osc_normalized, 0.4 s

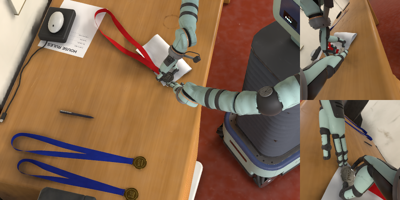R 473 -247 756, -2 0 -100, 100 0 -2, 27, tips 13 13 91, 13 68 92, 5 38 53. L 494 -130 750, 9 6 -99, 9 99 6, 25, tips 47 -87 63, 23 -121 81, 4 -129 86. Camera 953 576 2253, -21 -45 -87, -85 52 -6

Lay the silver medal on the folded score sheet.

[-0.003, 0.000, -0.003, 0.000, 0.000, 0.000, 0.26, -0.009, -0.078, 0.018, -0.013, 0.096, 0.026, 0.000, 0.000, 0.000, 0.000, 0.000, 0.000, 0.000, 0.000, 0.000, 0.40, 0.000, 0.000, 0.000, 0.000, 0.000, 0.000, 0.000, 0.000, 0.000]
